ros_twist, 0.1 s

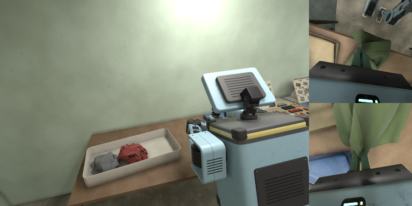R 628 -177 94, 9 0 -100, -2 100 0, 7. L 254 -134 81, 0 0 -100, -9 100 0, 4. Base. Camera -449 529 906, 91 -14 -40, -19 -98 -9

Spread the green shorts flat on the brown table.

right_twist: {linear: {x: 0.001, y: 0.032, z: 0.139}, angular: {x: 0.13, y: 0.04, z: -0.17}}
right_gripper: {position: 0.005}
left_twist: {linear: {x: 0.009, y: 0.099, z: 0.151}, angular: {x: -0.27, y: 0.00, z: -0.34}}
left_gripper: {position: 0.003}
cmd_vel: {linear: {x: 0.000, y: 0.000}, angular: {z: 0.00}}
